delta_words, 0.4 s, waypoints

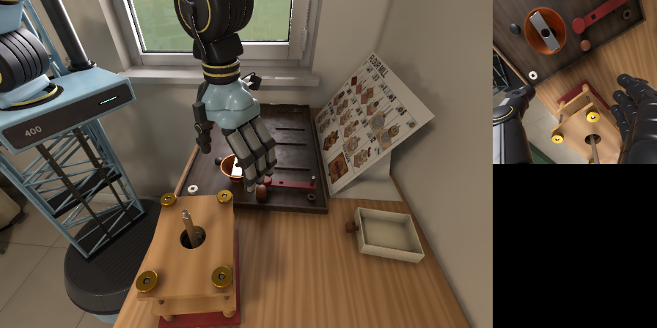R -43 324 385, 0 100 0, 76 -1 -65, 134, tips 0 -80 176, 30 78 178, 0 77 178, -30 79 178. Camera 1364, -2 66 75, 100 3 0

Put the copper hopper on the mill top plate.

R right 3 down 19 away 55 cw 3 close 6t500504501i500496500m500496500r500496500
